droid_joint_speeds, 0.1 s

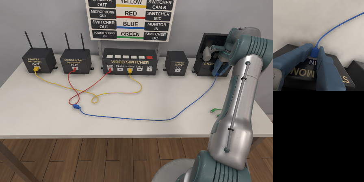R joints 6 52 58 5 69 -28, 748 -54 46, 4 7 -100, -36 93 6, 19. Torso joints 35. Base. Camera -204 184 637, 71 19 -68, 31 -95 5

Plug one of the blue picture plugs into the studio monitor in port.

[-0.01, 0.02, -0.03, 0.00, 0.01, 0.01, 1.00, 0.000, 0.000, 0.000, 0.00]
